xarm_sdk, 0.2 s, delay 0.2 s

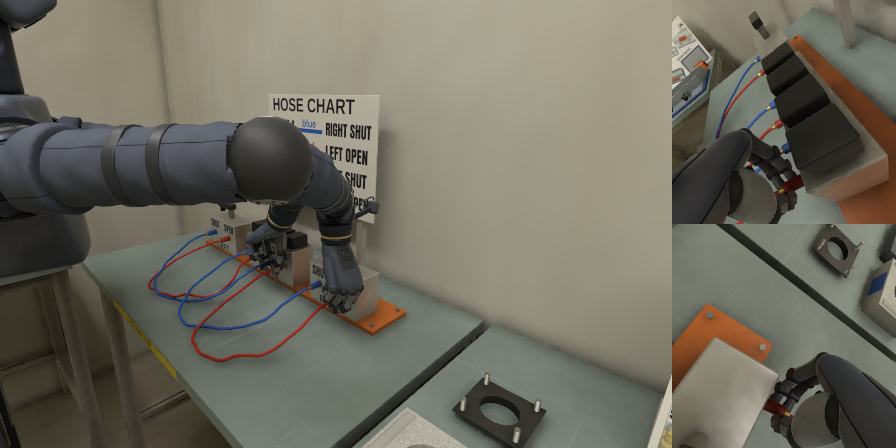R 528 -256 67, -7 50 -86, 5 -86 -50, 5, tips 14 37 124, 26 57 125, 6 56 125, -9 40 63, -21 39 57. L 491 -49 68, 3 -7 -100, 27 -96 8, 6, tips 13 -36 124, 23 -57 126, 4 -56 125, -10 -40 63, -21 -39 57. Base. Camera 126 -841 465, 54 78 -31, 83 -56 1
right.set_servo_cartesian([527.9, -256.0, 67.1, -149.9, 2.1, 4.3])
right.set_gripper_position(48)
right.move_thumb(13.6, 36.5, 124.1)
right.move_index(25.6, 57.4, 125.1)
right.move_middle(6.1, 56.4, 125.2)
right.move_ring(-9.5, 40.0, 63.0)
right.move_little(-21.1, 39.3, 57.0)
left.set_servo_cartesian([490.7, -49.2, 68.4, 175.5, -0.6, 15.9])
left.set_gripper_position(51)
left.move_thumb(13.5, -36.0, 123.7)
left.move_index(23.0, -57.4, 125.7)
left.move_middle(4.2, -56.1, 125.0)
left.move_ring(-10.1, -40.5, 63.4)
left.move_little(-21.1, -39.2, 56.8)
base.move(0.0, 0.0, 0.0)

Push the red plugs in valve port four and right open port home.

right.set_servo_cartesian([545.3, -253.0, 69.4, -149.9, 1.7, 4.2])
right.set_gripper_position(0)
right.move_thumb(21.6, 80.2, 97.5)
right.move_index(19.4, 35.4, 114.1)
right.move_middle(4.6, 32.9, 111.5)
right.move_ring(-9.4, 39.9, 59.1)
right.move_little(-20.6, 39.3, 53.6)
left.set_servo_cartesian([507.0, -44.9, 68.7, 175.2, -0.8, 16.3])
left.set_gripper_position(0)
left.move_thumb(22.1, -78.9, 98.1)
left.move_index(18.8, -32.9, 113.6)
left.move_middle(4.5, -34.6, 112.3)
left.move_ring(-10.1, -40.5, 59.8)
left.move_little(-20.9, -39.6, 53.6)
base.move(-0.4, 0.0, 0.0)
